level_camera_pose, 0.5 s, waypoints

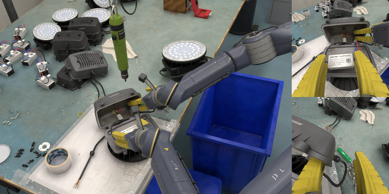R -90 907 942, -52 61 59, 72 -5 69, 78. L -128 872 744, -43 57 70, 86 0 52, 77. Camera 964, -5 69 72, 100 8 0
R477727486448561559572495569078 L468718436457557570586500552077

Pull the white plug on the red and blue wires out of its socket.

R477728486449562560572493569078 L469717433470557577593500536054
